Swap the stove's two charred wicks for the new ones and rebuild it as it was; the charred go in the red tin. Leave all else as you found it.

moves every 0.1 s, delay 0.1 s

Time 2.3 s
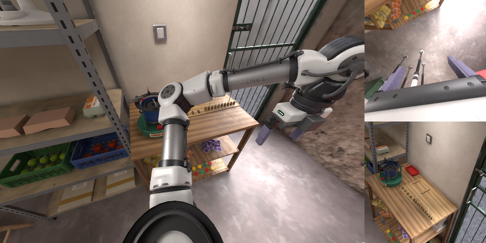C543 R574576309500600501599500517110e495554332

hold
B501499500
B505495500
B510489500
B515483500
B519478500
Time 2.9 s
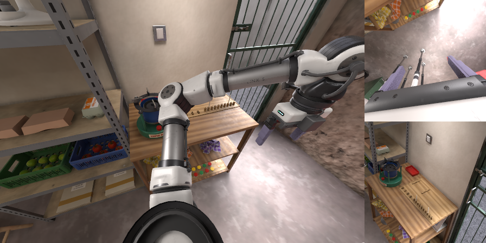C543 R574576309500600501599500517110e495554333

B523474500
B527470500
B531466500
B534462500
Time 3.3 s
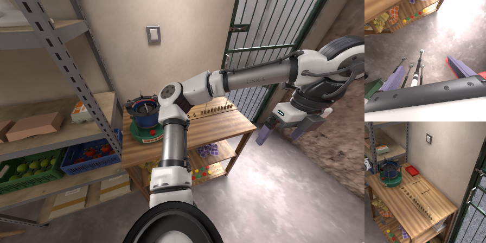C543 R574576309500600501599500517110e495554333

B536460500
B537458500
B539456501
B540455501
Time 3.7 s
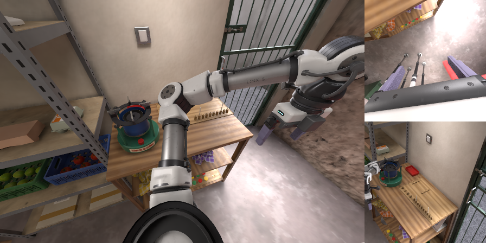C543 R574576309500600501599500517110e495554332

B540455500
B539456500
B538458500
B536460500
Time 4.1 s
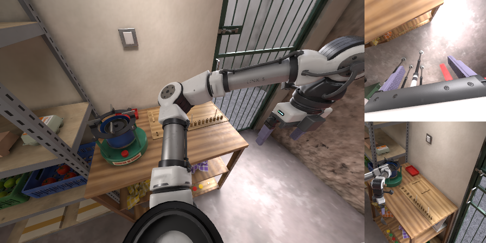C543 R574576309500600501599500517110e495554332

B534462500
B531465500
B528469500
B524473500
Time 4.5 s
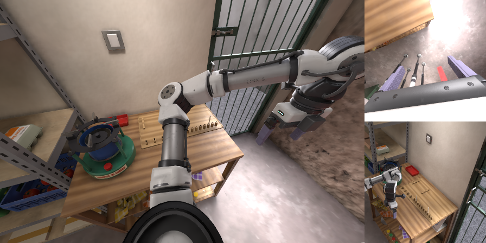C543 R574576309500600501599500517110e495554332

B520478500
B515483500
B510488500
B505494500
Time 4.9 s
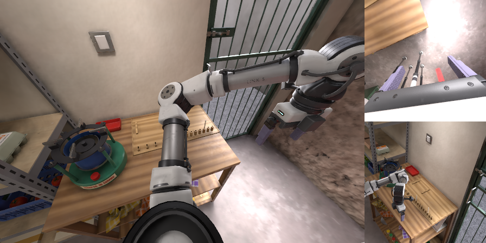C543 R574576309500600501599500517110e495554332

hold
hold
hold
hold
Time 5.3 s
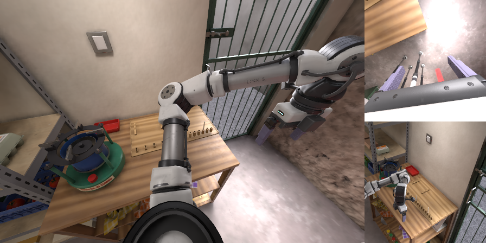C543 R574576309500600501599500517110e495554332

R501498501500501499500
R501495502500502498500
R501493503500503497500
R502491505500504496500
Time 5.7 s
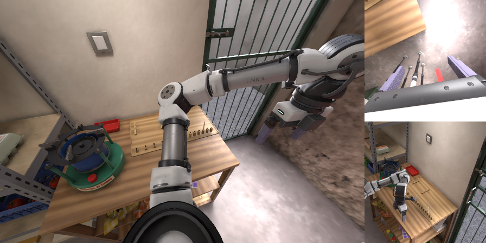C543 R574575310501600501599499515110e495554332

R502489506500505495500
R502486507500506494500
R502484508500508492500
R502481509500509491500
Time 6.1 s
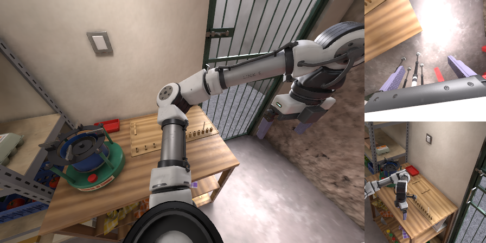C543 R575571312508600501599492508110e494555332

R501478511501509491500
R500476512502510490500
R498473514503511488500e489503500
R497471516503511487500e487501499
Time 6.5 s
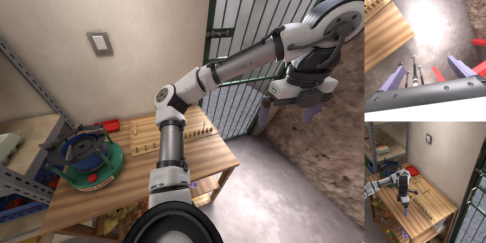C543 R575562316521598500598479495110e491557333

R494468517504512487500e487502499
R492466518506513486500e490505500
R489464520507513485500
R486462522508512484500
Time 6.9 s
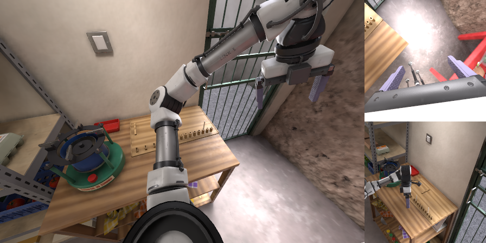C543 R573548323539592500589462476110e486558333

R481460524510512483500
R477459525512513483500
R472458526514512482500
R467458527516511482500
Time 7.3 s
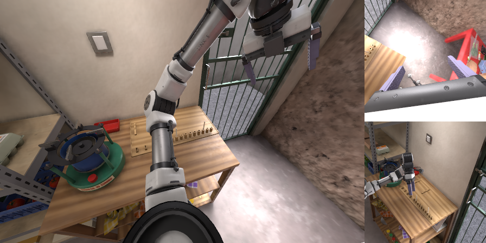C543 R566532333560580503572448455110e481561332

R461458528518510482500e484510498
R457459527520510483500e486509498
R454461526522509483500e487509498
R451463523524508484500e488508498
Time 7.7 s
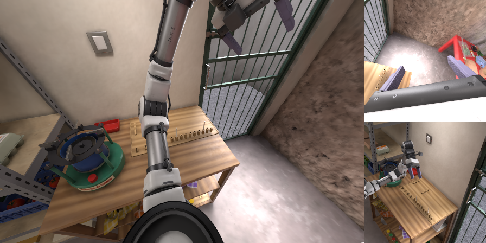C543 R550514344579561510549447431110e474564331

R450467520527508486500e489508498
R451470516529507488500e490505498
R454473512531506490500e492506498
R457475507533505492500e496505499
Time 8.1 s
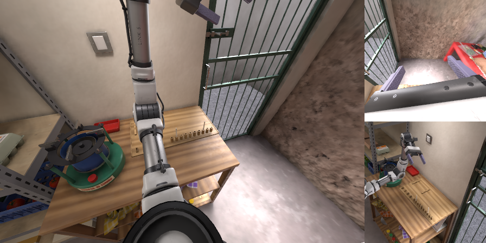C543 R529500353591538518531469410110e470567330

R460478504535504494500e499504500
R464480501537504496500e502501501
R467482499538503497500e503503501
R469484497538501498500e505500502
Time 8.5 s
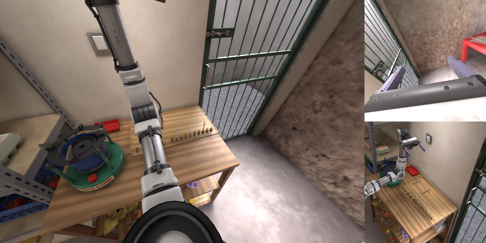C543 R512491355595519525523513404110e469568330

R470486495539500499500e506501502
R471487495539499501500e507499502
R471489496539498501500e507499502
R471491496539497501500e510498503
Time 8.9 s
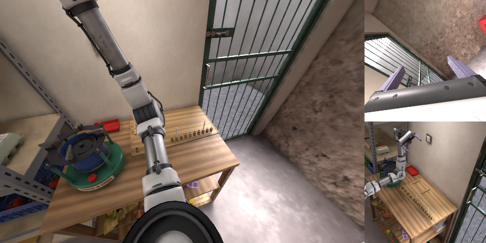C543 R499484353595503530522562425110e471568331

R470494497538495501500e511500503
R470496498537493501500e508501502
R470498500537492501500e507501502
R469499501536491502500e509499502
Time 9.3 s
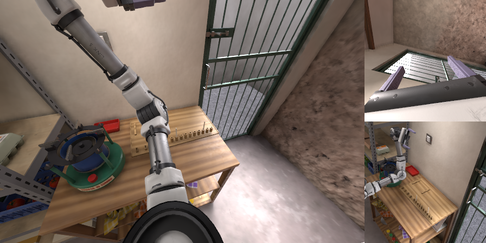C543 R487481351593487533523592470110e475568332

R470501502535490502500e509498502
R470504502534488501500e512500503
R471505505533486500500e513500503
R472506510530484498500e521499504
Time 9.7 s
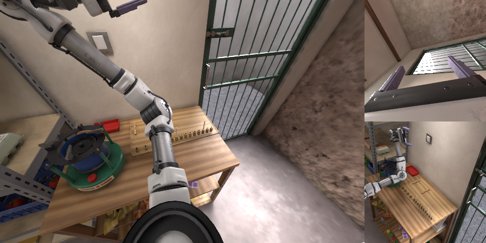C543 R474482352589472536521595522110e479568333

R477504519521482492500e534494504
R490497527503486483500e551488503
R504491530483495474500e559485500
R512487526471504467500e558486497
